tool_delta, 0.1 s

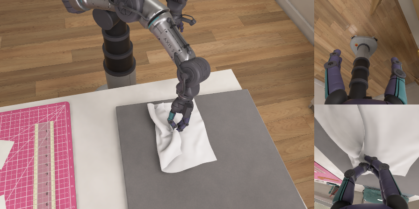R 69 613 358, -18 92 -35, 97 23 11, 0, tips 0 2 96, 8 2 98, -8 2 98. L 76 608 720, 0 100 0, -52 0 -86, 83, tips 0 50 96, 8 -49 97, -8 -49 97. Camera 1510, 3 82 58, 100 -3 0

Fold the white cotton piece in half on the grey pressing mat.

R501515498496496500500t500516489i500485491m500485492 L500500500
